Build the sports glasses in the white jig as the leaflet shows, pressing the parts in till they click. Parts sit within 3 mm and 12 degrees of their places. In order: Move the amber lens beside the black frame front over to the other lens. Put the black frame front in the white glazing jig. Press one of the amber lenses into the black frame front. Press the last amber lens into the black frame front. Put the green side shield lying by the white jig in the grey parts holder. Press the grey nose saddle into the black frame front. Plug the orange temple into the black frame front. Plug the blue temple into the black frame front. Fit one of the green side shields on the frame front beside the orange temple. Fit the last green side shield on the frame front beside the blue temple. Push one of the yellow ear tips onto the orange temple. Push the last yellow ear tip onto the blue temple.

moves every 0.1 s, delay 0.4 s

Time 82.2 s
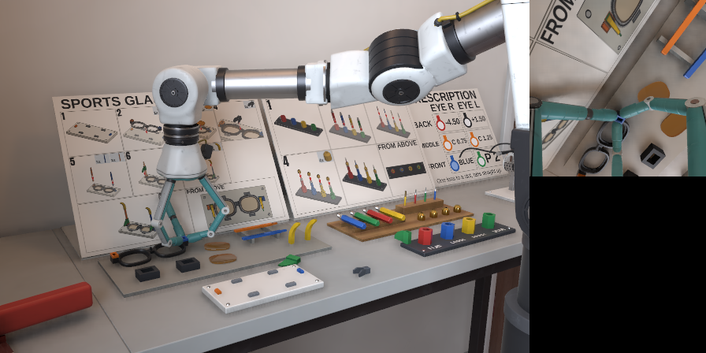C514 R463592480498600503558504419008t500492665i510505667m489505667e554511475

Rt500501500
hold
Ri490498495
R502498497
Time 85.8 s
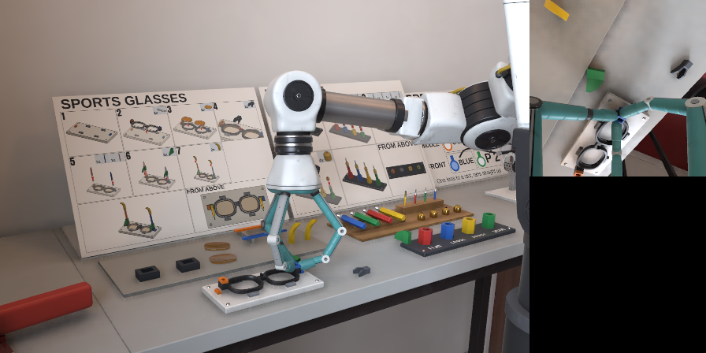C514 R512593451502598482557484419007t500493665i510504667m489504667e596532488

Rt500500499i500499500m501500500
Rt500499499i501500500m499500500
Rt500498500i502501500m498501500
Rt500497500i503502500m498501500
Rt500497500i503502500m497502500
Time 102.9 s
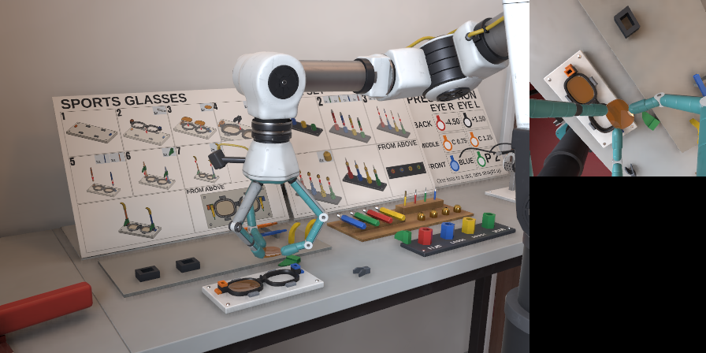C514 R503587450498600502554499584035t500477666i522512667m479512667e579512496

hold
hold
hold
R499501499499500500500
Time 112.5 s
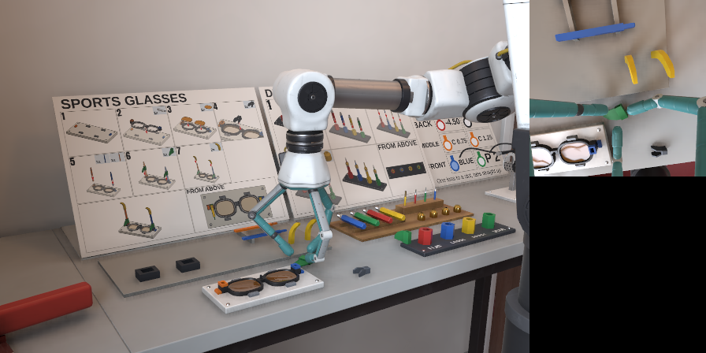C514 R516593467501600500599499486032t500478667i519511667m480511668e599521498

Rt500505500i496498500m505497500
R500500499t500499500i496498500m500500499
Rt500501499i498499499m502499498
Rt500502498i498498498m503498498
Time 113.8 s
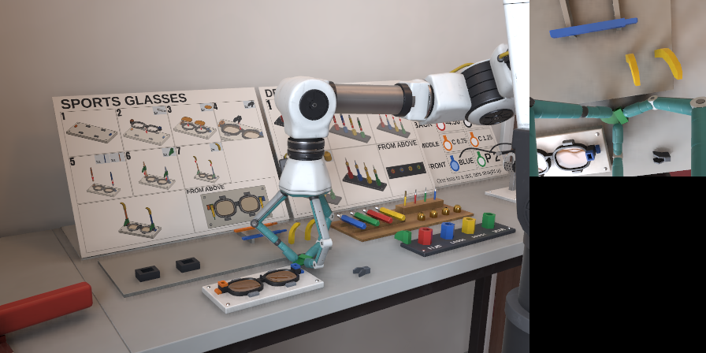C514 R516596467500600500599500487019t500485666i514508667m486508667e600522498

hold
hold
hold
R492489498500492500500
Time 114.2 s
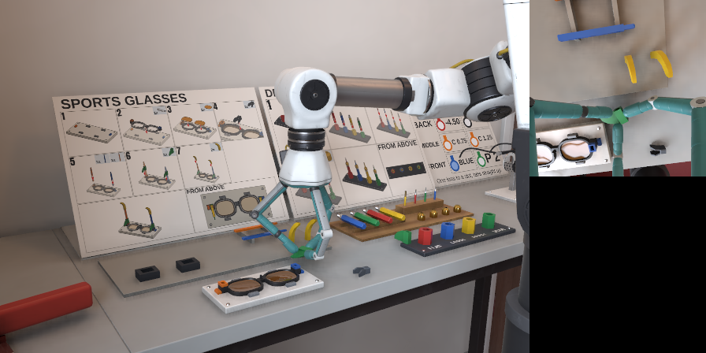C514 R516592467500600500599500487019t500485666i514508667m486508667e599521499

R484480497500483500500
R469475496500473500500
R457478495500467500500
R447485494500463500500
R442491494500461500500
R441497494500460500500
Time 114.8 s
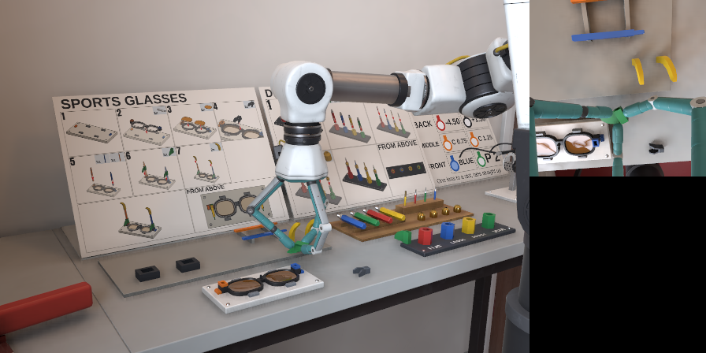C514 R514589466500600500600500496019t500485666i514508667m486508667e597520499

R442503494500460500500
R447513494500460501500
R454522495500462501500t500501500i497500498
R468526496500471501500
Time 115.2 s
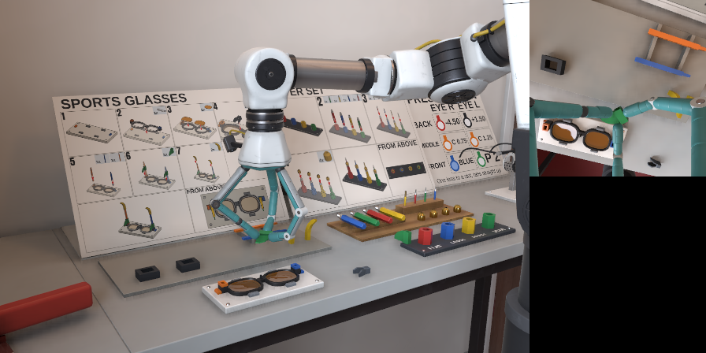C514 R498585465500600500594500535019t500485666i514508667m486508667e583513497

R480524498501481501500
R491517498501490501500
hold
hold
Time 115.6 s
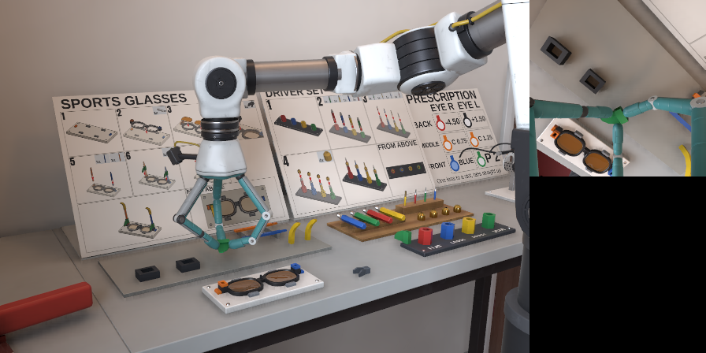C514 R481589463501600499571500571019t500485667i513508667m486508667e567509490

hold
hold
Rt500501500i499499499m502498499
Ri499500500m501499500
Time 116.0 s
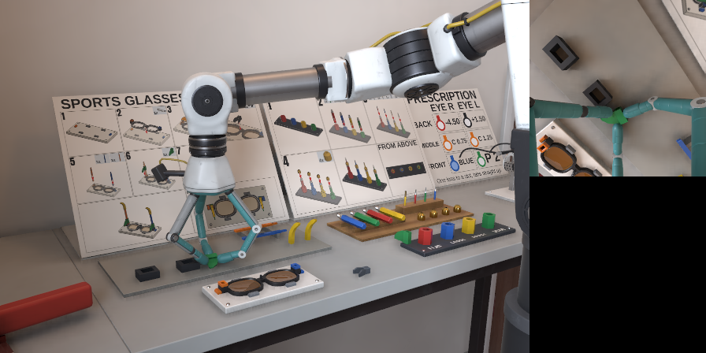C514 R478595463501600500561500579019t500485667i513508666m486508667e563509485

Rt500499500i501500500m499500500
Rt500498500i501501500m499501500
Rt500497500i502501500m498501500
hold
Rm498501500
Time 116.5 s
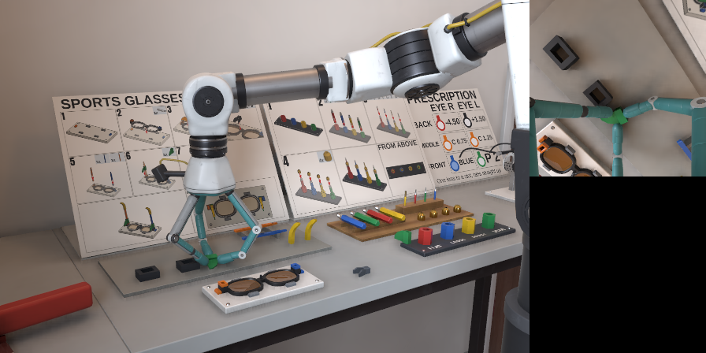C514 R478595463500600500561500579019t500485667i513508667m486508668e563509486

Rt500497501
hold
R500494499
R499489498t500497501
R499488498t500497501
hold
Rt500501500i501500500
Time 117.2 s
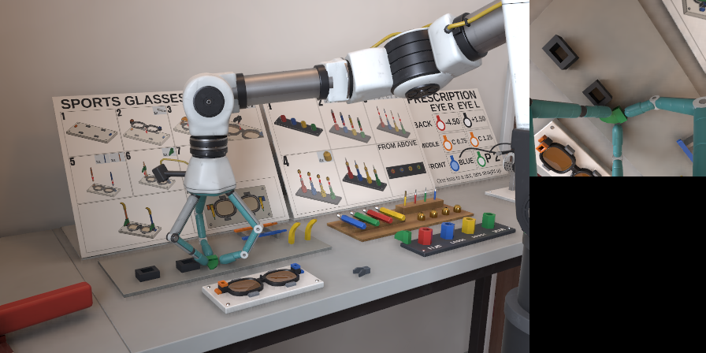C514 R478595463500600500561500579024t500483666i515509667m483510668e563509486

Rt500501500
Ri501500501
hold
R500498499t500497500i503502501m498501500
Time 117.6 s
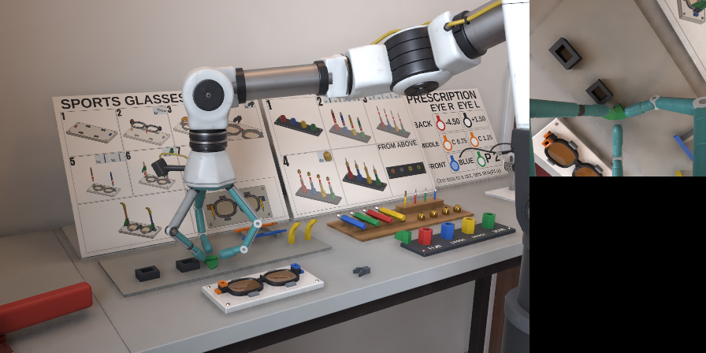C514 R478592463500600500561500579026t500480667i515509667m483510668e563508486

R500494499500503500500t500491500i508504500m493504500
R500490499500509501500t500490500i509505500m491505500e502502501
R499491499499520501500
R500494499499530502500
R500497500498538502500
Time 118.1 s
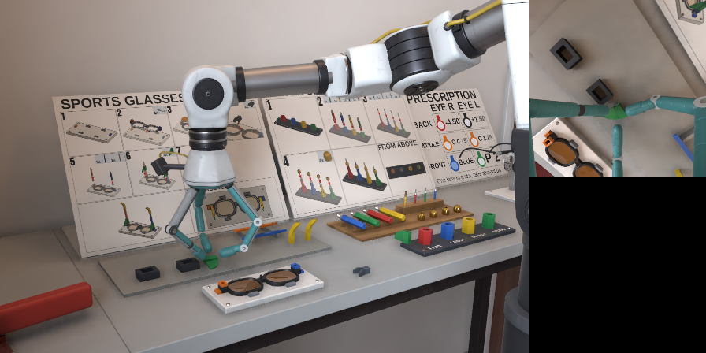C514 R478592463500600500561500579029t500479667i518510668m482510668e563508486

R500498499498542502500
R499498499498543501500
R499498498498543501500
R499498499498543501500
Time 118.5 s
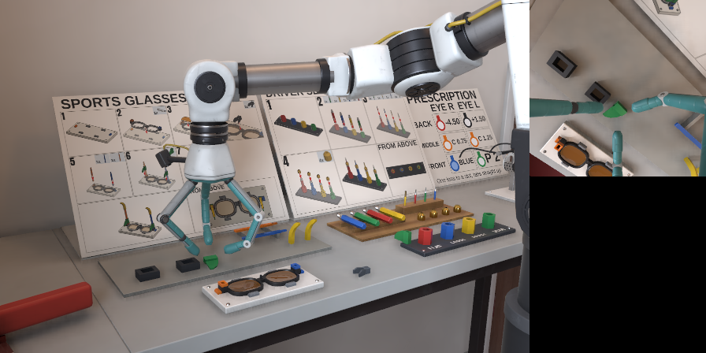C514 R477589463499600499577502564047t500470667i526515668m474515668e564509487

R500499499497544501500
R499499499497544501500e506513495
R499499499496544501500
R499498499496543500500
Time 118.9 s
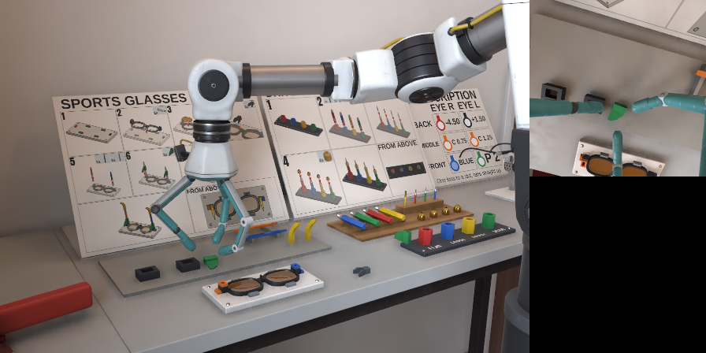C514 R477589463496600498597504523047t500470667i526515668m474515668e566512487

R499499499496543500500
R499499499496543500500
R499499498496544500500
R499499499496544500500
